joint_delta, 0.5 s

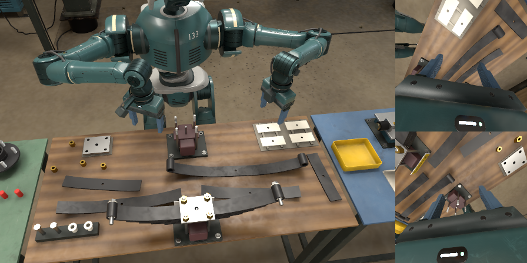R joints 107 34 -86 101 -73 101 -84, 431 -122 279, 0 0 -100, -47 -88 0, 80. L joints 100 67 -81 114 -79 105 -18, 390 305 243, 0 0 -100, 91 40 0, 82. Torso joints 419. Base. Camera 1069 -47 1004, -63 9 -77, 12 99 1

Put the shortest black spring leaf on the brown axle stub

R464649437531438449656483 L433523459334407425548484 B500500500
